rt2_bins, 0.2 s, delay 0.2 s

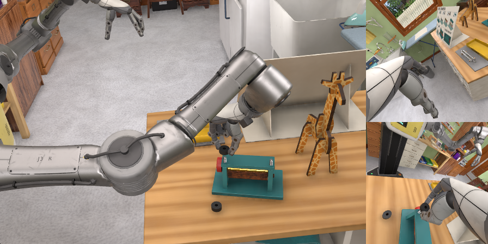R 704 -125 140, -3 2 -100, -64 77 3, 12, tips 15 31 134, 17 70 135, 7 48 68, -11 47 60. L 490 464 266, 0 0 -100, -100 0 0, 104, tips 9 10 133, 25 -112 135, 6 -113 135, -11 -113 131. Camera 510 -903 758, 10 83 -55, 98 -17 -8

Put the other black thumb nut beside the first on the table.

0 118 122 129 128 126 106 255 128 128 128 128 128 128 128 128 128 128 128 128 128 128 128 128 128 128 0 128 128 128 128 128 128 128 128 128 128 128 128
